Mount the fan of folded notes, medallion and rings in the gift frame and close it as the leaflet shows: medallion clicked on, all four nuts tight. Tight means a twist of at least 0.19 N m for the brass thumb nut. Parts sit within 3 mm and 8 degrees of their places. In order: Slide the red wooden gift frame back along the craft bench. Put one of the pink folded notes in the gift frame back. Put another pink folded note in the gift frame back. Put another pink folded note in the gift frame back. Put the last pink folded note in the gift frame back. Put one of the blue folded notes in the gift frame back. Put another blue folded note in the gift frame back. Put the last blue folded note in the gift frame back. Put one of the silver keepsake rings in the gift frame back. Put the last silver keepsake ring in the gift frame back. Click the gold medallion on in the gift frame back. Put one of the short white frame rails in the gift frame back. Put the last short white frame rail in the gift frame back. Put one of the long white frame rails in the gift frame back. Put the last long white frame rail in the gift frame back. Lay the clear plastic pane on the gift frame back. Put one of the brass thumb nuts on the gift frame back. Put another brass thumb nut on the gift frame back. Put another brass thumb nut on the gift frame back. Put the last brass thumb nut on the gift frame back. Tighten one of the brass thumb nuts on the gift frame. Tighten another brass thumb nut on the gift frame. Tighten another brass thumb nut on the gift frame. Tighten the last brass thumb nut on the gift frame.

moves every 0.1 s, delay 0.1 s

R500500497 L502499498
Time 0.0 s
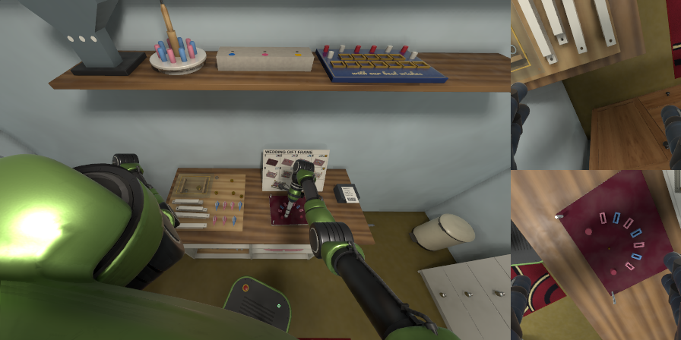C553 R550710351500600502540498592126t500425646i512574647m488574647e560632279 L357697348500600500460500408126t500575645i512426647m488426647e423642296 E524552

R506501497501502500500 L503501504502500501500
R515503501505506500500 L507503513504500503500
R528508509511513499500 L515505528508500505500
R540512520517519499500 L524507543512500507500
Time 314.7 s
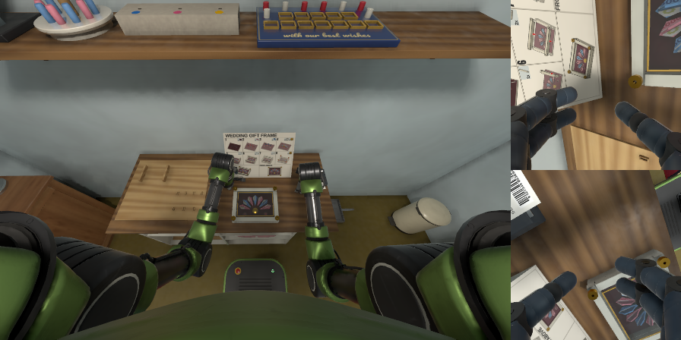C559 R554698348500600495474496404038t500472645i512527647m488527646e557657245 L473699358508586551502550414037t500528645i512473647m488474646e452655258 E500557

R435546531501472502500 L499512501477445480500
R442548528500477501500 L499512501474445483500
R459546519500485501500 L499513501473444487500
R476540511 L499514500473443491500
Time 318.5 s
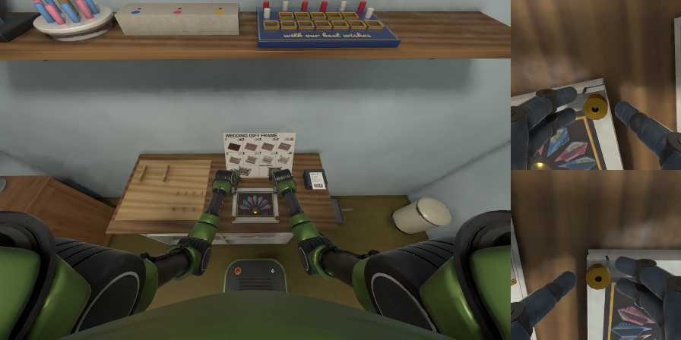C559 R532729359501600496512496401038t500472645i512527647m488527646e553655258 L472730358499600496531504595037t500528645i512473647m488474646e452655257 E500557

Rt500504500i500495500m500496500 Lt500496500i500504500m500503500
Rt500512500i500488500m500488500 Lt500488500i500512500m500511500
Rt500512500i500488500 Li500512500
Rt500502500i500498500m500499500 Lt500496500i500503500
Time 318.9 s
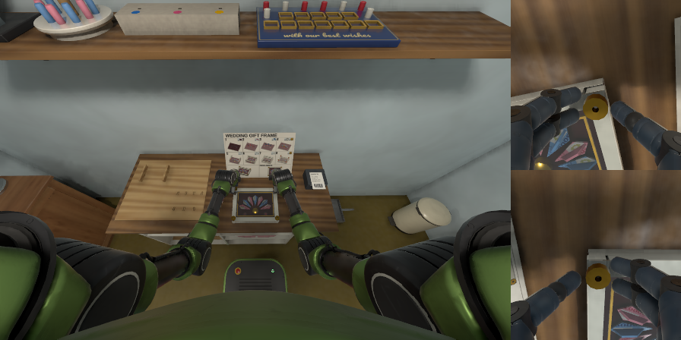C559 R532729359501600496512496401020t500481646i512518647m488519647e553655258 L472730358499600496531504595020t500519646i512482647m488481646e452655257 E500557

Rt500504499i500496499m500497499 Lt500497499i500502499m500501500
Rt500508496i500493497m500493497 Lt500493497i500504498m500503499
R501501498500503500500t500514495i500489496m500489497 L500500499500503500500t500492497i500506498m500503498
R501501498500518500500t500512495 L501500498500518500500t500494498i500503499m500502499
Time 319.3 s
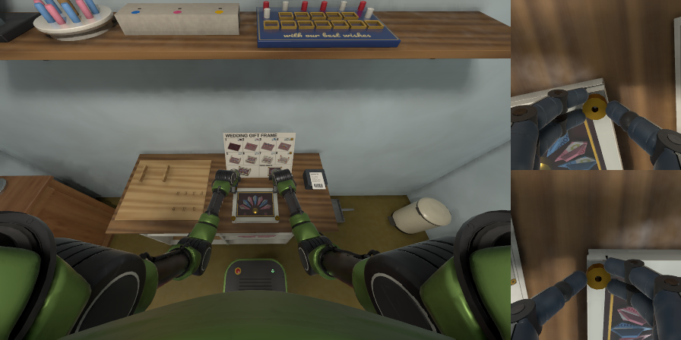C559 R532730359501600496512496401016t500483645i512516646m488517646e553655258 L472730358499600496531504595016t500518645i512485646m488484646e452655257 E500557

R501500498500536500500t500507497i500494498m500494498 L501500498500536500500t500493498i500503499m500503499
R501500498500551500500t500507498 L501500497500551500500t500493497
R501500498500562500500 L501500497500562500500t500491496i500504498m500504498
R502500498500568499500t500508497m500493498 L501500497500568499500t500490496i500505498m500504498
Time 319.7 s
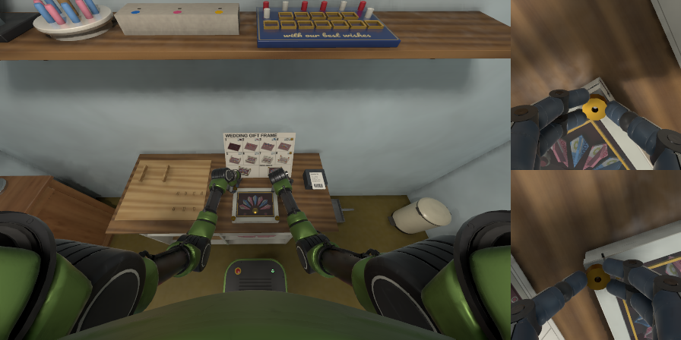C559 R532730359498600496460495409016t500483645i512515646m488517646e551654261 L472730358496600496574505567015t500517645i512486645m488485645e451654261 E500557

R501500498500571499500t500510497i500494498m500492498 L501500496500571499500t500489496i500505498
R501500498500572498500t500511496i500493498m500491497 L501499496500572499500m500504499
R501500497500572499500i500492498m500490497 L500499495500573499500
R501499497500573499500 L500499495499573499500t500490496
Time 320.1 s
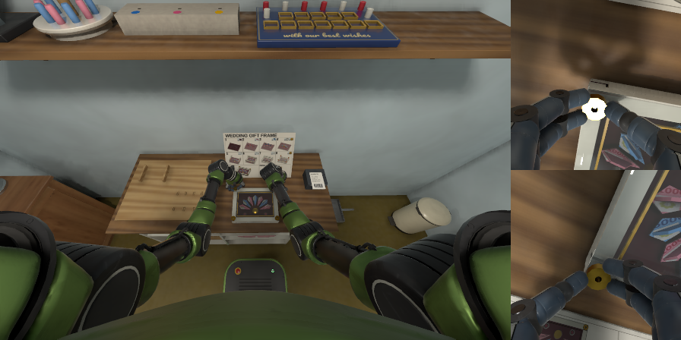C559 R532730359495600499405495471015t500484644i512515646m488517646e546650272 L472730358495600502599505487014t500517644i512486645m488485645e451650273 E500557

R501499496499573499500 L499498495498573499500
R501499496499572499500 L499498495498573500500
R501499496499572499500 L498498494498572500500t500490496i500507498m500506498
R501498496499572500500 L498498494498572501500
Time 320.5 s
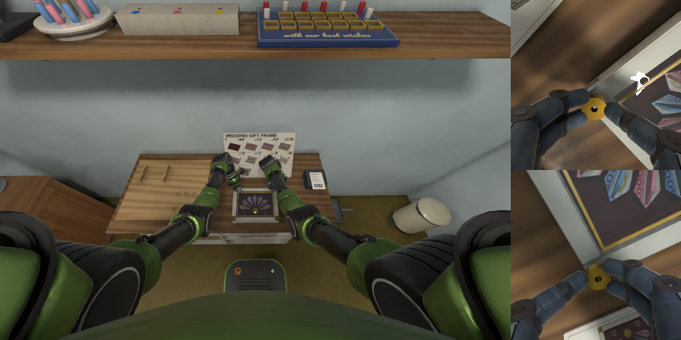C559 R532730358497600503416496554015t500484644i512515646m488517646e543643284 L472730357498600505554505416014t500516644i512485645m488485645e454643285 E500557

R501498495499572500500 L498497494499572501500
R501498496499573501500 L498497495499573501500
R500498496499573501500 L497498495499572501500
R500498497499573501500 L497498496499572502500
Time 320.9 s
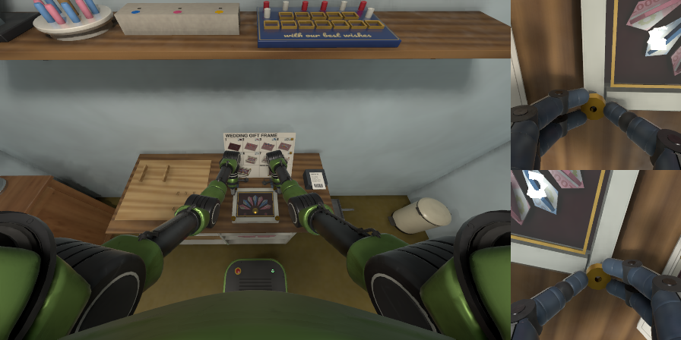C559 R532730358500600504487496599014t500484644i512515646m488517646e546639291 L472730357502600505471505405014t500516644i512485646m488485645e459640289 E500557

R500499497500573501500 L498498497500572502500
R500499498500573501500 L498499498500572501500
R500500498500573502500 L499499499500572501500
R500500499501573502500 L499500499500572501500
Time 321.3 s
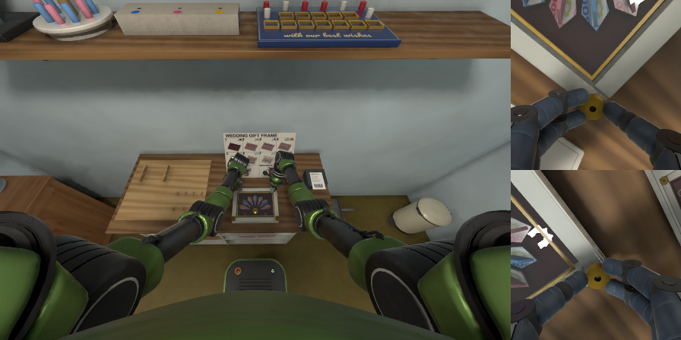C559 R531730358504600503567495574014t500484644i512514646m488516646e552644284 L472730357505600501408505460014t500515644i512485646m488484645e462644281 E500557

R501500499501573501500 L500500499501572501500t500492498i500509497
R501500499501572501500 L501500499501573501500
R501501500501572501500 L501500499501573501500
R501501500501573501500 L501500499501573500500
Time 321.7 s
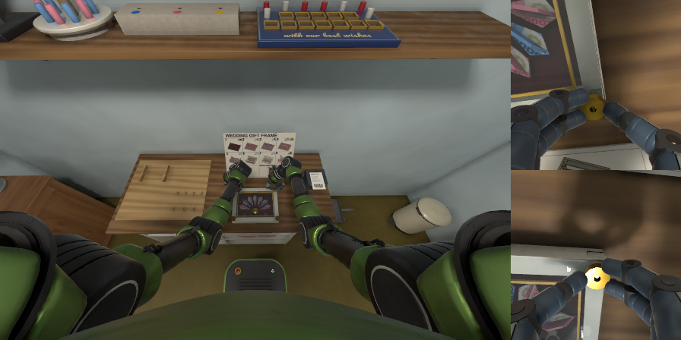C559 R531730358505600499600495497014t500483645i512514646m488516646e555651271 L472730358504600497411505545014t500516644i512485646m488484645e459651269 E500557

R502501499502573501500 L501500499501572500500
R502501499502570501500 L501500499502569499500
R502501499502564501500 L502500498502564499500
R501501499502558500500 L502500498502558499500
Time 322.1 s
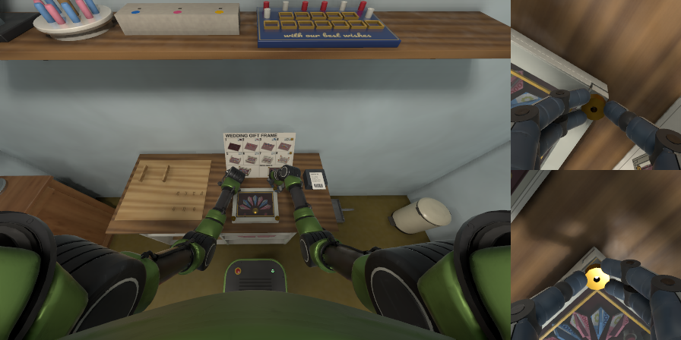C559 R532730359503600495564495423014t500483645i512513646m488515646e555654261 L472730358501600494474506596014t500516645i512486646m488485645e454654259 E500557

R501500500502541500500 L501500499502542499500t500490496i500507497
R501500500502523500500
hold
hold
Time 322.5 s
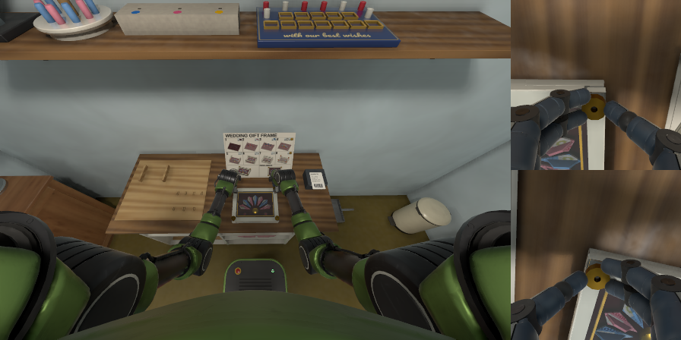C559 R532730359501600496532496405014t500484645i512514646m488516646e554655258 L472730358499600496510504599014t500516645i512486645m488485645e452655257 E500557

hold
Rt500509497i500495498m500493497 Lt500491497i500506498m500505499
Rt500504499i500498499m500497499 Lt500496499i500502499m500502499
Rt500499500i500501500m500501500 Lt500501500i500499500m500499500
Rt500498500i500501500m500501500 Lt500502500i500498500m500498500
Rt500497500i500503500m500502500 Lt500503500i500497500m500497500
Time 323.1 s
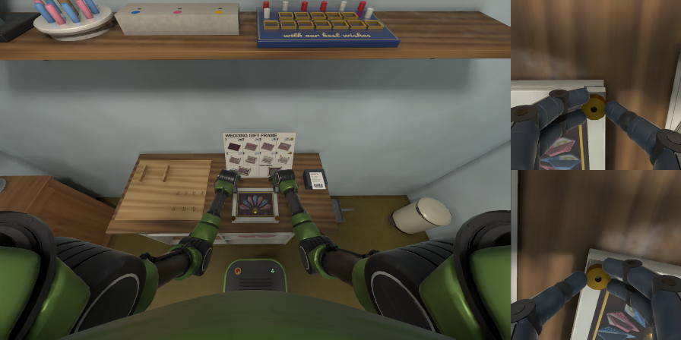C559 R532730359501600496532496405017t500483645i512515646m488518646e554655258 L472730358499600496510504599016t500518645i512485646m488483646e452655257 E500557

Rt500496500i500504500m500503500 Lt500504500i500496500m500496500
Rt500491500i500511500m500509500 Lt500509500i500491500m500491500
Rm500509500 Li500491501
Rm500505500 Lm500495501
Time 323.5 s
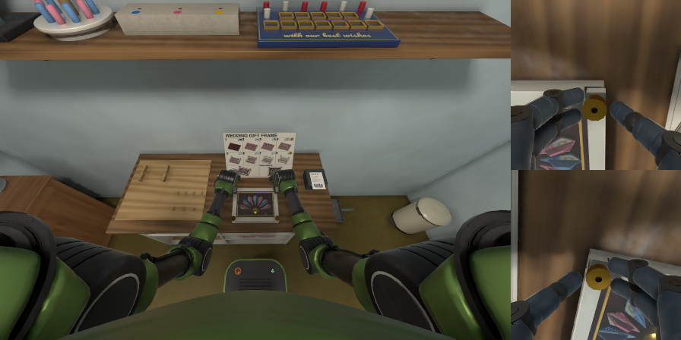C559 R532730359501600496532496405033t500474645i512524646m488525646e554655258 L472730358500600496510504599033t500526645i512477646m488476646e452655257 E500557

R500500498t500498501 Lm500498501
R500500498500499500500t500499501 L501500498500499500500i500498500
R500499497500485500500 L501499498500486500500
R500497497500467500500 L500497498500468500500
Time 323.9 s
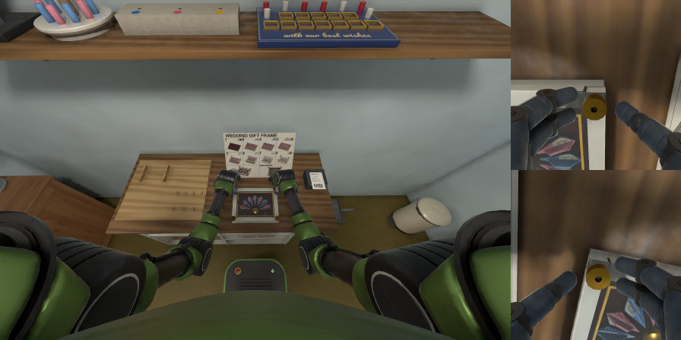C559 R532730359501600496536496407038t500472646i512527646m488527646e554655258 L472730358500600496506504600037t500528645i512474646m488473647e453655257 E500557

R500495498500451500500 L500495498500451500500
R499494498500440500500 L500494498500440500500
R499494499500433501500 L500494499500433501500
R499496499500429501500 L499496499501429501500
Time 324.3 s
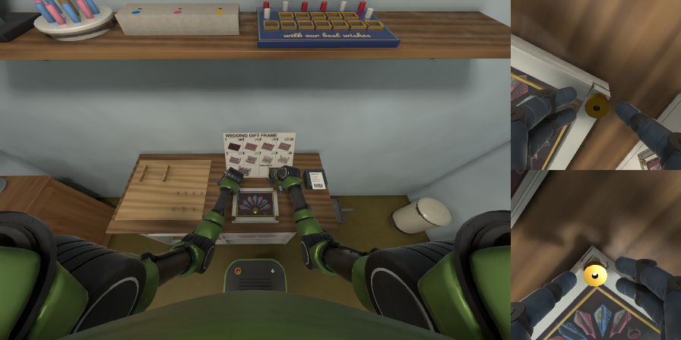C559 R532728359505600497585495448038t500472646i512527646m488527646e555654264 L472728358504600496444506582038t500528645i512473646m488473647e455654261 E500557

R499498499500428502500 L499497499500428501500
R500499497500428501500 L499499498500428501500
R500499496499428501500 L499499497499428501500
R500498495499428500500 L500499496499428501500
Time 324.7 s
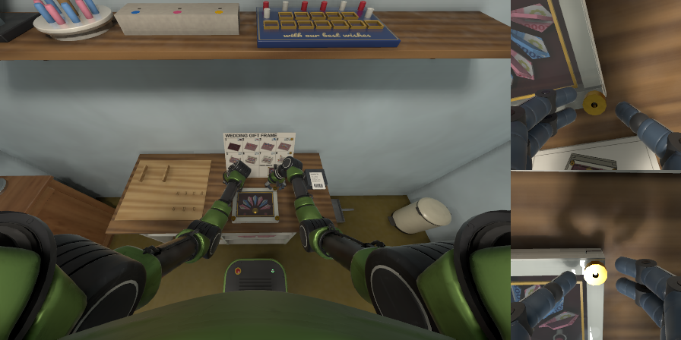C559 R532728358504600502595495532038t500472646i512527646m488527646e554649276 L471728357505600500401505510038t500528645i512473646m488473647e460649272 E500557

R501498495498428500500 L500498496499428501500
R501498495498428500500 L500498495499428501500
R502498495498428500500 L500498495498428500500
R502498495499428499500 L500498495498428499500
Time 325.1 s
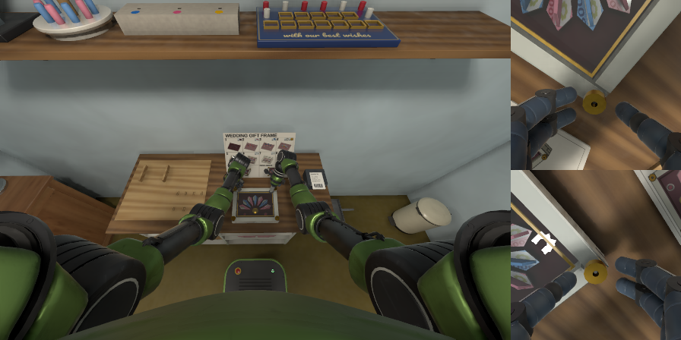C559 R532728358501600504537496593038t500472646i512527646m488527646e550642287 L472728357502600504428505431038t500528645i512473646m488473647e461643284 E500557

R503498495499428499500 L500497495499428499500
R502498496500427499500 L501498495499428499500
R502498496500427499500 L502498496499428499500
R503499498500427498500 L502499497500427499500
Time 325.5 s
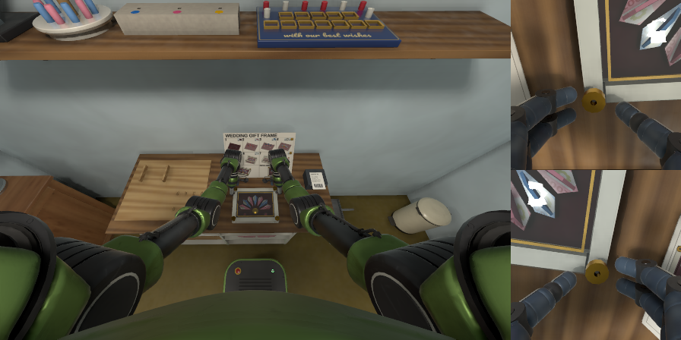C559 R532727358496600504453495588038t500472646i512527646m488527646e545641288 L472728357499600505506505400038t500528645i512473646m488473647e457641288 E500557

R503499498501428498500 L502499497500427499500
R502500499501428498500 L502500499500427498500
R502500500501428499500 L503500499500428498500
R502500500501427499500 L502500500501428499500
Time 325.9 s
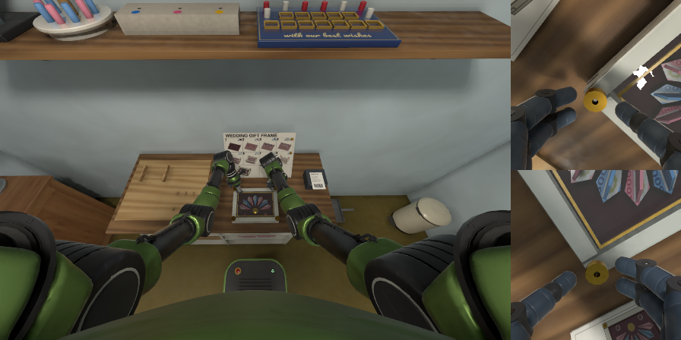C559 R532727358495600500403495522038t500472646i512527646m488527646e544646279 L472728357495600502580505440038t500528645i512473646m488473647e452646280 E500557

R502500500501427499500 L502500500501428499500
R502500500502427499500 L501500500501427499500
R501501501502428499500 L501500500502427499500
R501503501502428500500 L501503500502428500500
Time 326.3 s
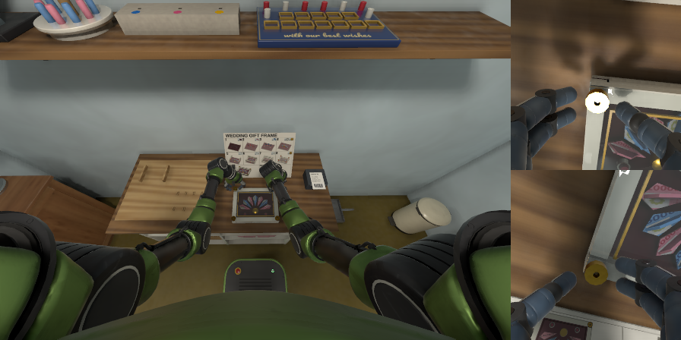C559 R532728359496600495421494439038t500472646i512527646m488527646e548652267 L472728357495600497597505523038t500528645i512473646m488473647e451652267 E500557

R500505501502429500500 L501505500502430500500
R500506500503434501500 L501506501502435500500
R500505501503440501500 L501505501503440500500
R500504501503455501500 L501504502503455500500
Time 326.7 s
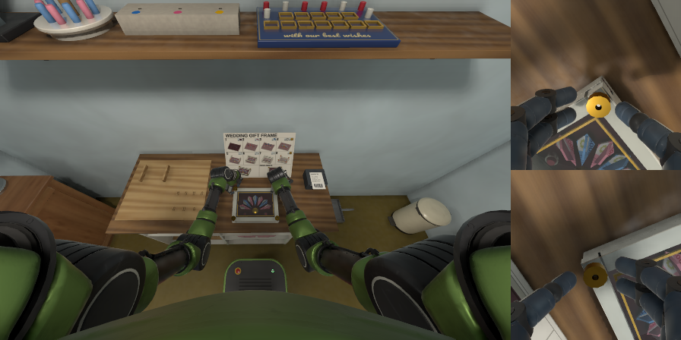C559 R532729359500600494490494401038t500472646i512527646m488527646e552654259 L472730358498600494551506586038t500528645i512473646m488473647e451655259 E500557

R501502501 L502502501503474500500
R501501500502490501500
hold
hold
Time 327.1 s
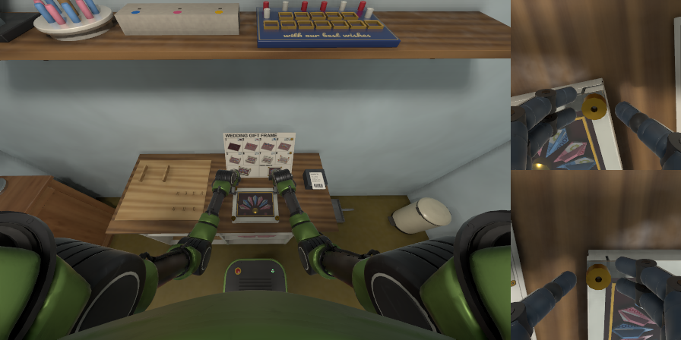C559 R532730359501600496512496401038t500472646i512527646m488527646e553655258 L472730358499600496530504595038t500528645i512473646m488473647e452655257 E500557

hold
Rt500501500 Lm500501500
Rt500510500i500491500m500491500 Lt500492501i500509500m500510500
Rt500513500i500488500m500488500 Lt500489501i500512500m500512500
Rt500511500i500488500m500488500 Lt500489500i500512500m500511500
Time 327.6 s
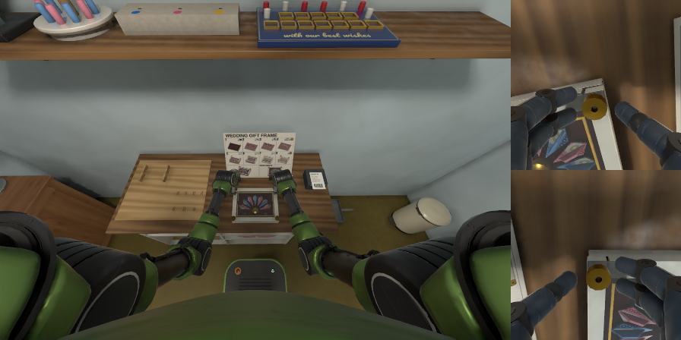C559 R532730359500600497512497401028t500477646i512523647m488523647e553655258 L472730358499600496530504595029t500524646i512477647m488478647e452655257 E500557

Ri500495500m500495500 Lt500497499i500502499m500503499
Rt500502500i500499500m500499500 Lt500495498i500503499m500505498
Rt500507497i500497499m500495498 Lt500491496i500505498m500508497
Rt500511495i500494497m500492496 Lt500490496i500506498m500509497
Rt500510496m500492497 Lt500490496i500507498m500510497
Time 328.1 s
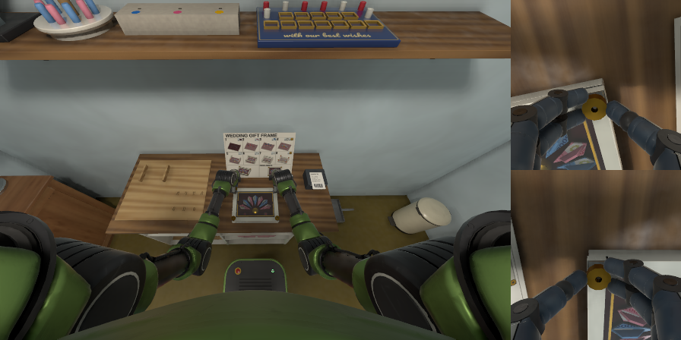C559 R532730359500600497512497401015t500484646i512516647m488518647e553655258 L472730358499600496530504595016t500517645i512485646m488484647e452655257 E500557

R500500498499511500500i500494498m500491497 L500499498500512500500
R500499497499530500500 L500499497500530500500t500493498i500504499m500508498
R501499497499546500500 L500499497499546500500
R501499497499559499500t500511496i500494498 L500499497500558500500t500491497i500505498m500508497
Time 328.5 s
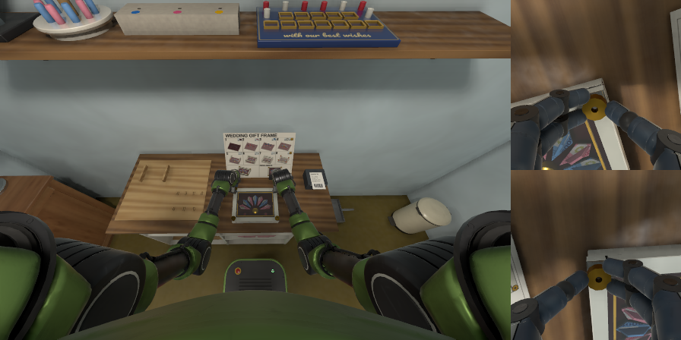C559 R532730359499600495492495400014t500484645i512515646m488517646e552654259 L472730358498600496549505587016t500518645i512486646m488485647e451655258 E500557

R501499497500566499500t500513495i500493498m500491497 L501499497500566499500t500489496m500508497
R501499497500571499500t500514494m500490496 L501499496500571499500t500487495i500506497m500509496
R501499497501572499500 L501499496500572499500i500506498
R501499497500573499500m500490497 L500499496500573499500m500508497
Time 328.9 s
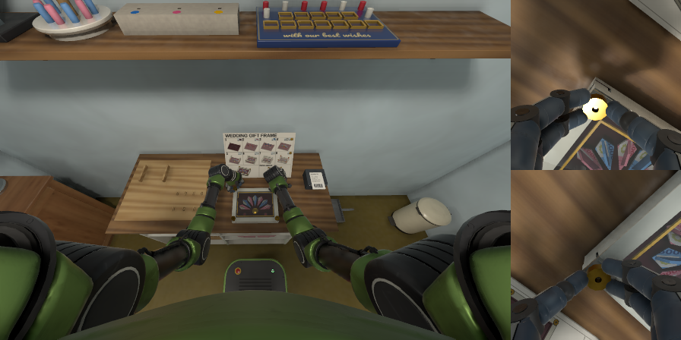C559 R532730358495600496424494435014t500485645i512514646m488516646e547652267 L472730357495600499596505528015t500518645i512486645m488486646e450652267 E500557

R501499497500573499500i500492497 L500498496499573499500
R500498496499573499500 L500498495498573499500
R500498496499572499500 L499498494498572500500
R500498496499572499500 L499498494498572500500
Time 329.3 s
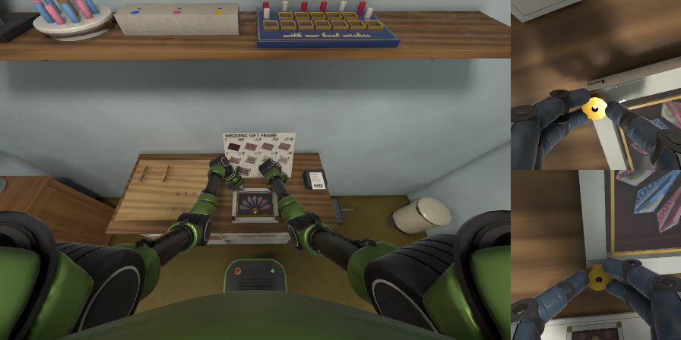C559 R532730358494600501402494517013t500485645i512514646m488516646e544646280 L472730357496600503583505444014t500517645i512486646m488486646e452645281 E500557

R500498496499572499500 L498497494499572500500
R500497496499573499500 L498497494499572500500
R500497496499573500500 L498497495499572501500
R500497496499573500500 L498497495499572501500t500490497i500509497m500509497
